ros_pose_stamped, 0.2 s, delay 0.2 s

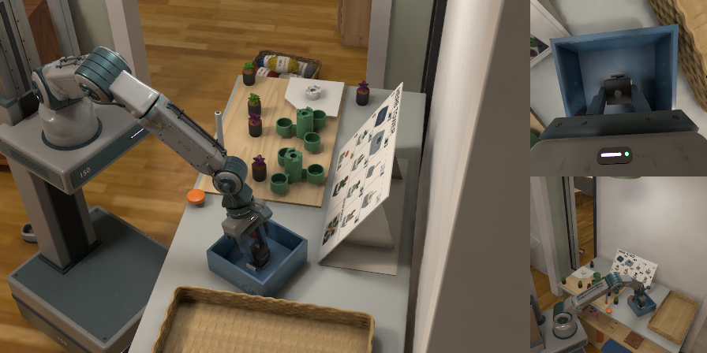R 700 -5 54, 28 0 -96, -3 -100 -1, 43. Camera 1448 -886 1399, -45 56 -69, 80 60 -3
pose: {position: {x: 0.7002, y: -0.0048, z: 0.0536}, orientation: {x: -0.990, y: 0.014, z: -0.141, w: 0.003}}
gripper: {position: 0.0433}

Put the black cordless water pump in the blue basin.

pose: {position: {x: 0.6996, y: -0.0047, z: 0.0413}, orientation: {x: -0.990, y: 0.014, z: -0.141, w: 0.003}}
gripper: {position: 0.0350}
